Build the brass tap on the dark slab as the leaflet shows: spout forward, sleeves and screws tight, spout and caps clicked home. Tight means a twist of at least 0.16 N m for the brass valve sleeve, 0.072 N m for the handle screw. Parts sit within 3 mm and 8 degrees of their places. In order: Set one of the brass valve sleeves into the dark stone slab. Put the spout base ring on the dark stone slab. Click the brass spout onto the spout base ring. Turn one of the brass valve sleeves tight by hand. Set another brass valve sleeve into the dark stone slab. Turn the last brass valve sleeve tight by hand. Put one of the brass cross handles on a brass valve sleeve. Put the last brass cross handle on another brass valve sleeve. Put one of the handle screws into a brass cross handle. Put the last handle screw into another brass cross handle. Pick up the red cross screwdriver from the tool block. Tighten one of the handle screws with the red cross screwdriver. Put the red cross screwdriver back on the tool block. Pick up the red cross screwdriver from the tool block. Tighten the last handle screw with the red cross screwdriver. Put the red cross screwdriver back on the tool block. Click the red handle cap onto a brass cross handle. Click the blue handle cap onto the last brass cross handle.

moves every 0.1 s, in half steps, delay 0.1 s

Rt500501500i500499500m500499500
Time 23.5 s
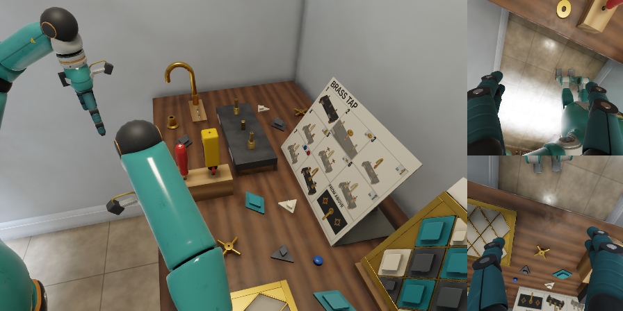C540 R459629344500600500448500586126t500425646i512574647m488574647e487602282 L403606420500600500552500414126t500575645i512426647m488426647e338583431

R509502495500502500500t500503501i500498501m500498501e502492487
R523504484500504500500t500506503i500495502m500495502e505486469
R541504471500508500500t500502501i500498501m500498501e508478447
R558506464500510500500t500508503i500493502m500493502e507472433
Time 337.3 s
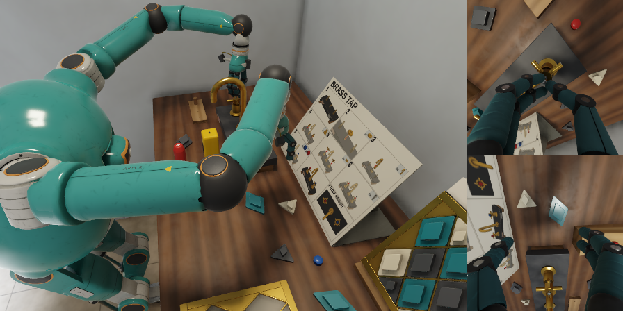C540 R520633403500600500402500478104t500439646i512560647m488560647e490586336 L500634498493600493553510584000t500510645i512492646m488497645e431573518

hold
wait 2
L500502500
Lt500496498
L501504502
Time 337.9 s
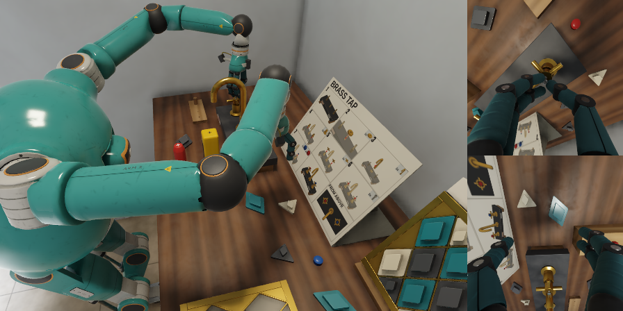C540 R520633403500600500402500478104t500439646i512560647m488560647e490586336 L500634498493600493553510584000t500510646i512491647m488494646e431573518

L501504502m500501499
L500504500
L500504500m500501500
hold
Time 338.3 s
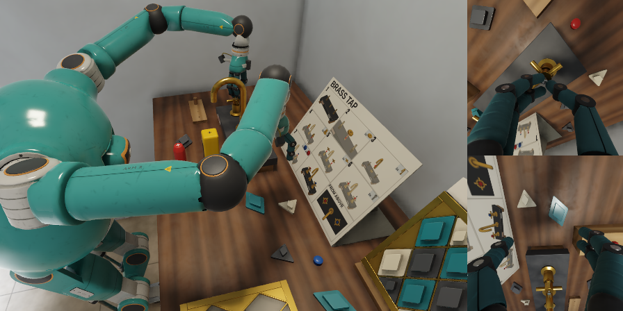C540 R520633403500600500402500478104t500439646i512560647m488560647e490586336 L500635498493600493553510584000t500509645i512491647m488495645e432573518

hold
hold
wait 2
L499500498
hold
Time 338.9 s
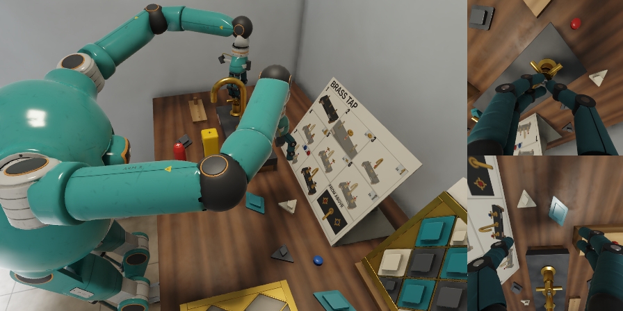C540 R520633403500600500402500478104t500439646i512560647m488560647e490586336 L500635498493600493553510584000t500509645i512491647m488495645e432573518

L500502500
hold
L500502500
hold
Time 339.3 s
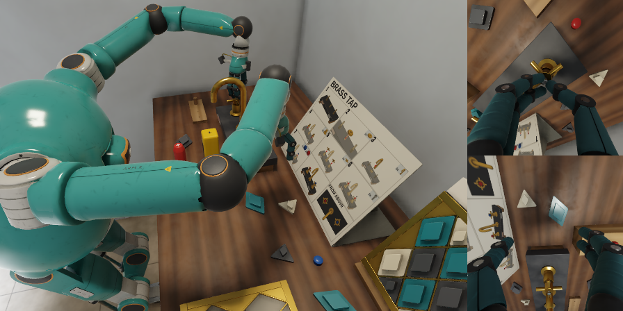C540 R520633403500600500402500478104t500439646i512560647m488560647e490586336 L500635498493600493553510584000t500509645i512491647m488495645e432573518

hold
Lt500498499i500503499
Lt500500501i500501500
Lt500502500i500499500m500498500
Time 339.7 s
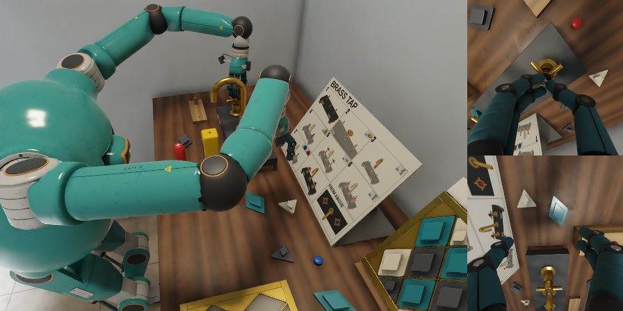C540 R520633403500600500402500478104t500439646i512560647m488560647e490586336 L500635498493600493553510584000t500509645i512491647m488495645e432573518

Lt500503500i500497500m500497500
L500502500t500504499i500496499m500495500
Lt500508500i500492500m500490501
Li500494500m500490501
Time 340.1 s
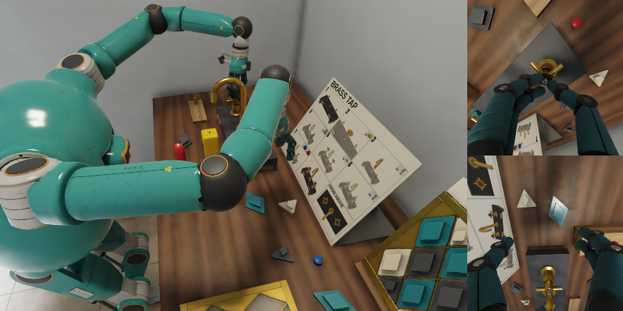C540 R520633403500600500402500478104t500439646i512560647m488560647e490586336 L500635498493600493553510584006t500513645i512487647m488492645e432573518

hold
hold
Lm500498500
hold
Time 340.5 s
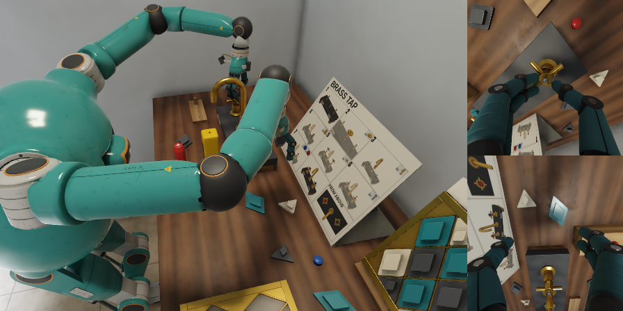C540 R520633403500600500402500478104t500439646i512560647m488560647e490586336 L500635498493600493553510584019t500519646i512482647m488483646e432573518

hold
L500484500i500499500m500499500
L497466499t500503500i500497500m500497500
L492452502502500499500
L482448506505500497500t500504500i500496500m500496500
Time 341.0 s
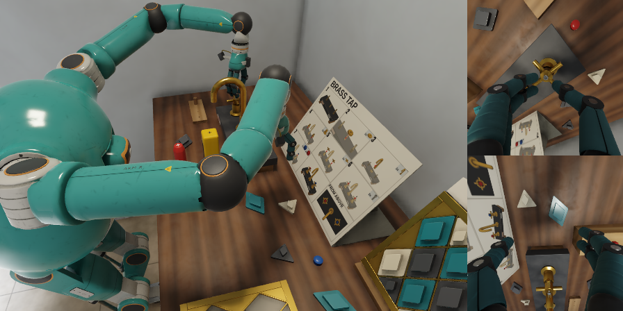C540 R520633403500600500402500478104t500439646i512560647m488560647e490586336 L500629498493600493553509584023t500521646i512480647m488480646e431571518

L458448511506498494500t500506500i500494500m500494500
L434450514507498491500t500503500i500496500m500496500
R498500501 L424458505508498493500t500506500i500493500m500493500e423474531
L426466488506498494500t500503500i500497500m500496500
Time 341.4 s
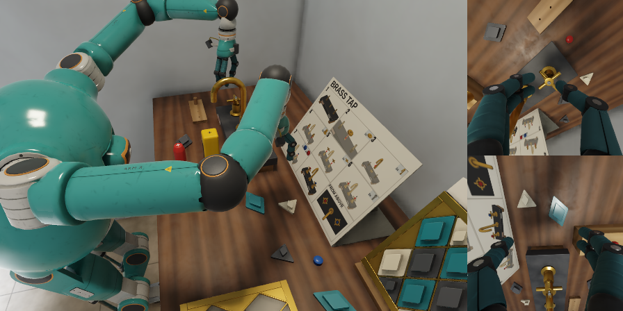C540 R520633403500600500402500478104t500439646i512560647m488560647e490585336 L487619500499600499552501585034t500526646i512475647m488475646e417566524

L432474471t500506500i500494500m500494500
L433482461501498502500t500503500i500497500m500497500
L432478452499496503500t500505500i500495500m500495500
L430478448
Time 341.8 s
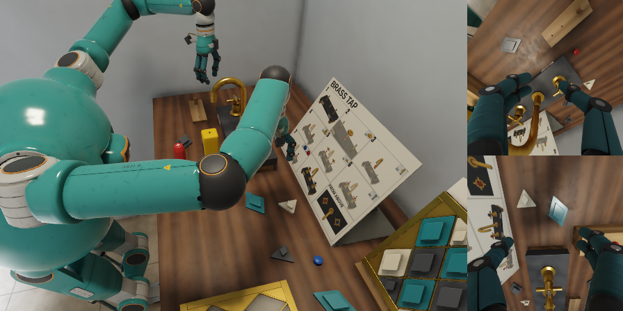C540 R520634403500600500402500478104t500439646i512560647m488560647e490585336 L472613492500600501551499586044t500531646i512470647m488470647e407564527

L435482448498498501500t500504500i500496500m500496500
L439486448498498501500
L444488445498496501500
L449488437
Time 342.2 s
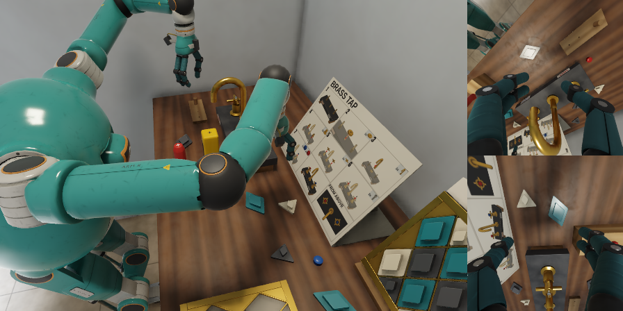C540 R520633403500600500402500478104t500439646i512560647m488560647e490585336 L458610480501600500549500587051t500535646i512466647m488466646e402562528

L458488425501498502500e517478485
L466488415501498502500
L478488411498496501500
L488488412
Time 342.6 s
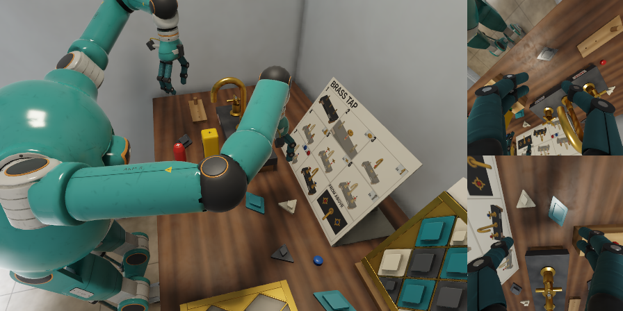C540 R520633403500600500402500478104t500439646i512560647m488560647e490586335 L451607462501600501547499588052t500535646i512466647m488466646e408557523

L492496419498498501500
L498498422498498501500
L507498422498496501500
L513496420e560468441
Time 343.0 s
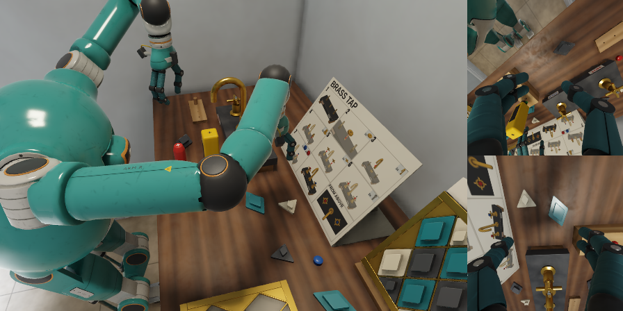C540 R520633403500600500402500478104t500439646i512560647m488560647e490586336 L450606445500600500545500589052t500535646i512466647m488466646e422551514

L518496417500498500500
L520498416500498500500
L522504415498496501500
L524504414497496499500
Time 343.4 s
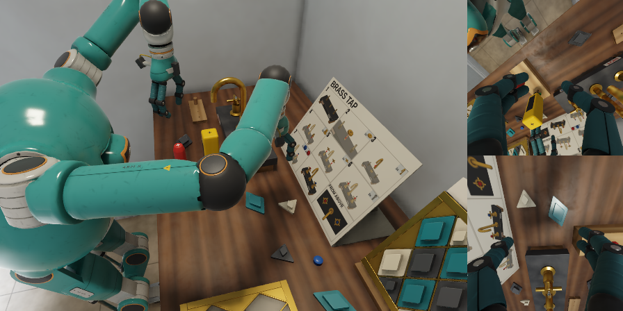C540 R520634403500600500402500478104t500439646i512560647m488560647e490585336 L455606426499600501543500590052t500535646i512466647m488466646e435545498

L527512412497496502500
L529520415497496502500
L522528438497496502500e532504444
L511532468
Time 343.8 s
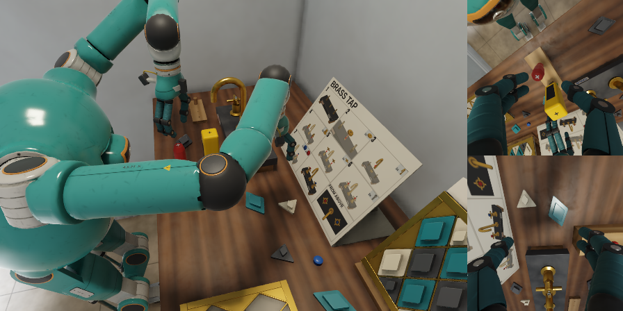C540 R520634403500600500402500478104t500439646i512560647m488560647e490585336 L460610409497600499540502592052t500535646i512466647m488466646e445545482

L503536489
L499536498
L500524500
L500508500
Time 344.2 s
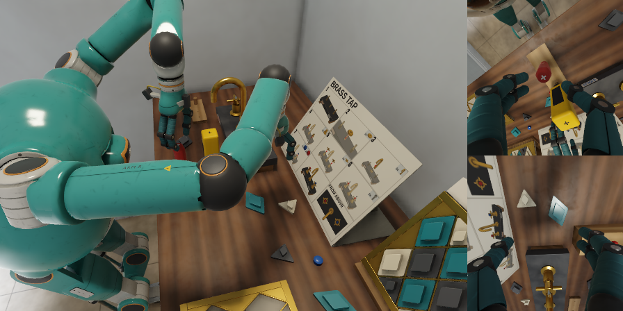C540 R520633403500600500402500478104t500439646i512560647m488560647e490585336 L460617407498600498540502592052t500535646i512466647m488466646e448548481

hold
hold
L498506501
L497514499
L497524499
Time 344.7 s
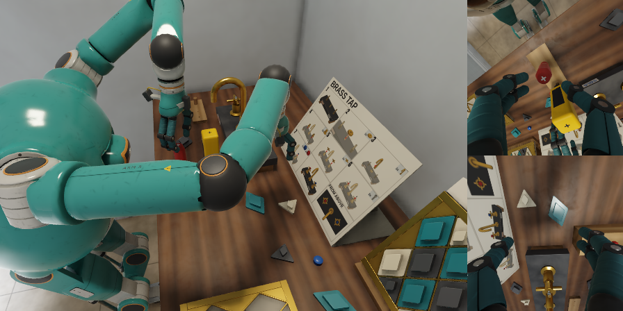C540 R520633403500600500402500478104t500439646i512560647m488560647e490585336 L460618407498600498540503592052t500535646i512466647m488466646e448548481

L497530499
L498534501
L501536502t500499500i500501500m500501500
L500536500
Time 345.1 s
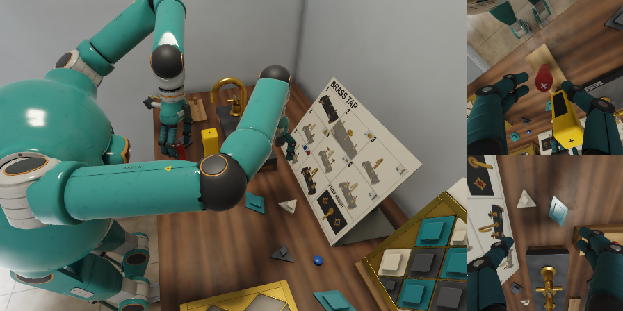C540 R520633403500600500402500478104t500439646i512560647m488560647e490585336 L460625407498600498540502592052t500535646i512466647m488466646e450551480

L500534500
L500530500
L499520498
L497510499
